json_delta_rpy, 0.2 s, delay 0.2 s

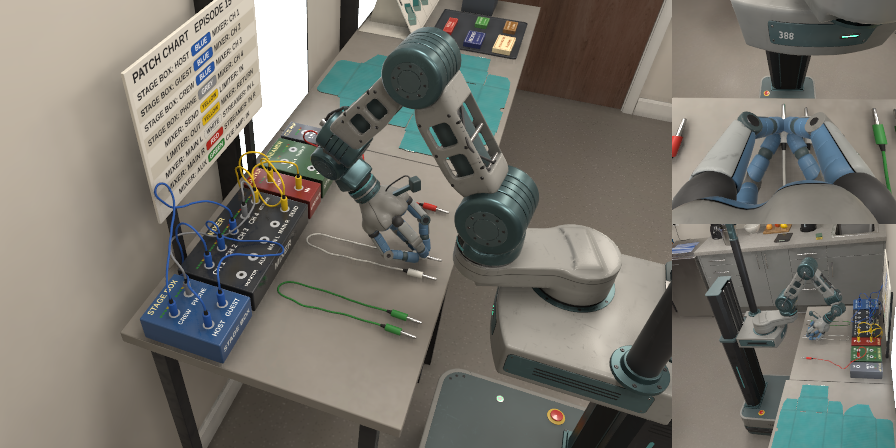R 343 -18 890, -70 -1 -71, 49 71 -50, 9, tips 0 -10 157, 9 0 157, 0 18 156, -19 0 156. Base. Camera 215 845 1758, 24 -69 -68, -94 -35 2

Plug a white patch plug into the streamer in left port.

{"arm": {"position": {"x": 9.1, "y": -8.2, "z": 14.3}, "rotation": {"roll": 0.0, "pitch": -6.0, "yaw": 0.0}, "grip": 0.00}}
